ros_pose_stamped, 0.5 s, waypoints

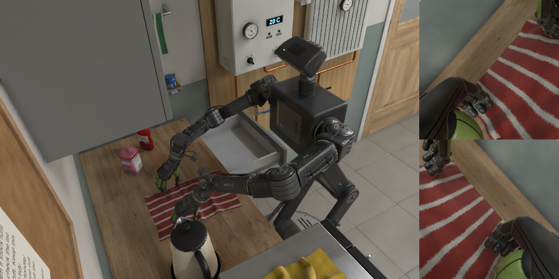R 609 -148 936, 3 1 -100, 95 31 3, 46, tips 15 16 125, 21 78 126, 4 77 125, -13 78 122, -27 80 109. L 615 49 937, 3 0 -100, -96 28 -3, 46, tips 15 -16 124, 21 -77 125, 4 -77 125, -13 -78 122, -28 -80 109. Base. Camera 798 879 2002, -28 -73 -62, -90 43 -9
right_pose: {position: {x: 0.6087, y: -0.1478, z: 0.9358}, orientation: {x: 0.589, y: 0.808, z: 0.013, w: 0.008}}
right_gripper: {position: 0.0462}
right_thumb: {thumb_x: 0.0145, thumb_y: 0.0163, thumb_z: 0.1245}
right_index: {index_x: 0.0208, index_y: 0.0776, index_z: 0.1255}
right_middle: {middle_x: 0.0039, middle_y: 0.0775, middle_z: 0.1253}
right_ring: {ring_x: -0.0128, ring_y: 0.0784, ring_z: 0.1219}
right_little: {little_x: -0.0275, little_y: 0.0801, little_z: 0.1089}
left_pose: {position: {x: 0.6151, y: 0.0488, z: 0.9370}, orientation: {x: -0.600, y: 0.800, z: -0.009, w: 0.012}}
left_gripper: {position: 0.0464}
left_thumb: {thumb_x: 0.0146, thumb_y: -0.0160, thumb_z: 0.1242}
left_index: {index_x: 0.0208, index_y: -0.0773, index_z: 0.1251}
left_middle: {middle_x: 0.0040, middle_y: -0.0774, middle_z: 0.1254}
left_ring: {ring_x: -0.0129, ring_y: -0.0782, ring_z: 0.1217}
left_little: {little_x: -0.0280, little_y: -0.0801, little_z: 0.1092}
base: {forward: 0.0000, left: 0.0000, turn_left: 0.000}

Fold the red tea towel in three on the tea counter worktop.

right_pose: {position: {x: 0.6068, y: -0.1467, z: 0.9260}, orientation: {x: 0.589, y: 0.808, z: 0.011, w: 0.008}}
right_gripper: {position: 0.0465}
right_thumb: {thumb_x: 0.0147, thumb_y: 0.0160, thumb_z: 0.1246}
right_index: {index_x: 0.0207, index_y: 0.0781, index_z: 0.1248}
right_middle: {middle_x: 0.0039, middle_y: 0.0778, middle_z: 0.1251}
right_ring: {ring_x: -0.0128, ring_y: 0.0785, ring_z: 0.1219}
right_little: {little_x: -0.0271, little_y: 0.0800, little_z: 0.1088}
left_pose: {position: {x: 0.6123, y: 0.0492, z: 0.9253}, orientation: {x: -0.604, y: 0.797, z: -0.012, w: 0.010}}
left_gripper: {position: 0.0468}
left_thumb: {thumb_x: 0.0148, thumb_y: -0.0160, thumb_z: 0.1243}
left_index: {index_x: 0.0207, index_y: -0.0772, index_z: 0.1251}
left_middle: {middle_x: 0.0041, middle_y: -0.0772, middle_z: 0.1254}
left_ring: {ring_x: -0.0128, ring_y: -0.0776, ring_z: 0.1217}
left_little: {little_x: -0.0279, little_y: -0.0796, little_z: 0.1092}
